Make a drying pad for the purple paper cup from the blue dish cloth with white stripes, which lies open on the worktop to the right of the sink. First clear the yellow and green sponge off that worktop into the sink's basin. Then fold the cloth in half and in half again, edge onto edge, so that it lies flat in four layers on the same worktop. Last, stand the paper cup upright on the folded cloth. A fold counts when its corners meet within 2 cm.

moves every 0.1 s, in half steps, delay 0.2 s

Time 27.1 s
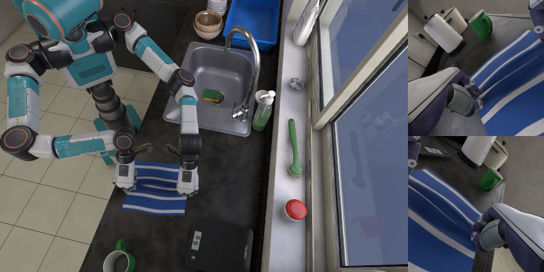C560 R438731325500600499489499401000t517548618i523555621m506551620r492528564l483531557e358679343 L487729321500600500510500600002t515463623i524442622m507450624r492469578l482468570e481693424

Rt501512494i498490496 Li500502500
Li500504499
Li500505499
Li500504499
Li500504499
Li500504499
Li500505499
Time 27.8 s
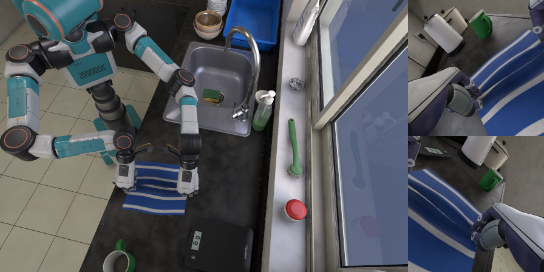C560 R438731325500600499489499401000t516549618i524555621m506550620r492528564l483531557e358679343 L487729321500600500510500600000t515463623i524447621m507450624r492469578l482468570e481693424

Lt501491497i499502500m499505498
Lt502482493i498505498m498510495r500501496l501501497
Lt503474489i497508497m498513493
Lt504473487i497509496m499514492r500501496l502501496
L503512501r500501496l502500496
Lr500501496l502500496
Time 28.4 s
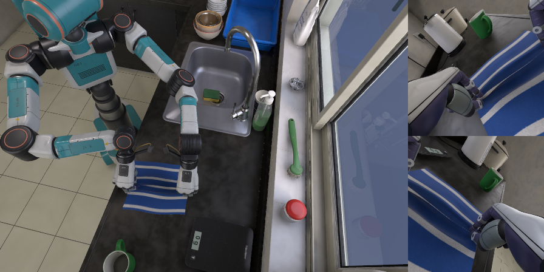C560 R438731325500600499489499401000t516549618i524555621m506550620r492528564l483531557e358679343 L487730321500600500510500599000t514462623i523450620m505451624r492470575l482469567e481693424

Lr500501496l501501496
Lr500501496l501501496
Lr500501496l500501496
Lr500501496
Rt501509496i498492498m500497499r499500500l500500502 Lr500501496l500500498
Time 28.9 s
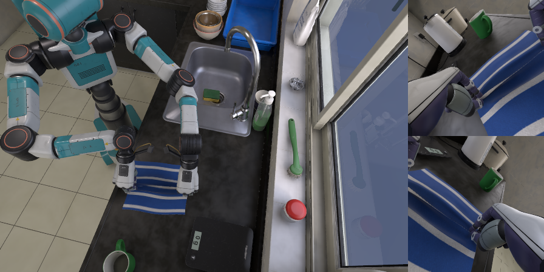C560 R438731325500600499489499401000t516549618i524555621m506550620r492528564l483531557e358679343 L487730321500600500510500599000t515462623i522450620m506451624r492471570l484470561e481693424

Rt500496500i499501500m500506501r499500503 Lr500500496
Rt499482504i501511502m501516503r499502510l500500508 Ll501499499
Rt498477504i502517502m501517503r500501508l500502512
Rt498476504i500516501m501519503 Lt503474488r500499498
Rt499479503i500515500m500516502r500501503 Lr499499498
